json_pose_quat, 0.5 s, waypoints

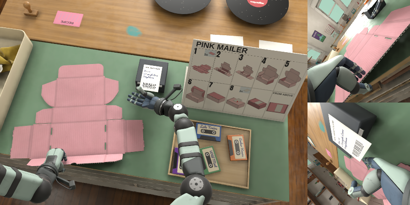R 692 -189 111, 48 82 32, 16 27 -95, 81, tips 14 17 91, 20 112 91, 4 114 97, -13 111 92. L 429 63 50, 8 0 -100, -100 -3 -8, 25, tips 13 -4 104, 18 -42 105, 3 -42 105, -11 -42 102. Base. Camera 224 -263 1100, 38 0 -92, 1 -100 1
{"right": {"position": [0.692, -0.189, 0.111], "rotation": [0.783, -0.563, 0.156, -0.213], "gripper": 0.081, "thumb": [0.014, 0.017, 0.091], "index": [0.020, 0.112, 0.091], "middle": [0.004, 0.114, 0.097], "ring": [-0.013, 0.111, 0.092]}, "left": {"position": [0.429, 0.063, 0.050], "rotation": [0.030, -0.719, 0.694, -0.028], "gripper": 0.025, "thumb": [0.013, -0.004, 0.104], "index": [0.018, -0.042, 0.105], "middle": [0.003, -0.042, 0.105], "ring": [-0.011, -0.042, 0.102]}, "base": [0.000, 0.000, 0.000]}

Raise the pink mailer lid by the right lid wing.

{"right": {"thumb": [0.013, 0.018, 0.091], "middle": [0.004, 0.114, 0.098], "ring": [-0.013, 0.110, 0.092]}, "left": {"position": [0.427, 0.064, 0.048], "rotation": [0.036, -0.718, 0.694, -0.033], "gripper": 0.007, "thumb": [0.013, -0.023, 0.104]}}
